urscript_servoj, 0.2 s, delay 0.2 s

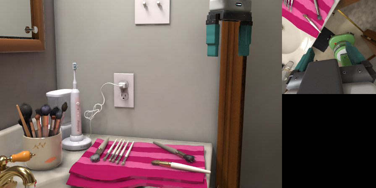R joints -107 88 72 133 -101 -104 -27, 522 196 308, 0 0 -100, 0 -100 0, 94. Torso joints 445. Camera -27 770 322, 85 -50 -15, -51 -86 0
servoj([-1.8750, 1.5365, 1.2604, 2.3272, -1.7659, -1.8210, -0.4738])
rq_move(0)
set_torso([0.445])

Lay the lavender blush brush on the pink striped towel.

servoj([-1.9423, 1.5817, 1.3384, 2.2332, -1.7170, -1.7209, -0.3058])
rq_move(33)
set_torso([0.440])
